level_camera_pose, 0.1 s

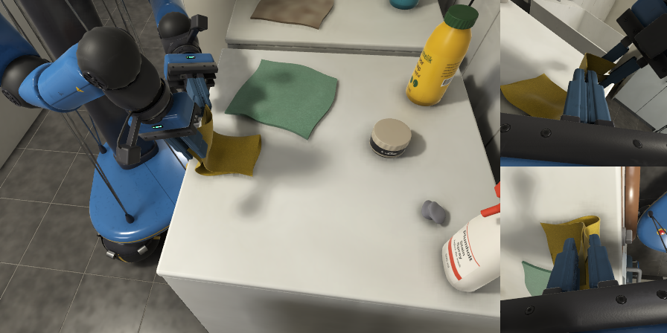R -121 477 376, 30 95 8, -95 29 14, 16. L -109 454 456, 32 11 -94, -90 -27 -34, 2. Camera 554, -4 82 57, 100 5 0
R470619344530595508405529514016 L473614364532511406410473466002

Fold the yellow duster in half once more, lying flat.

R470622344528595510405526516042 L473614364532511406410473466000
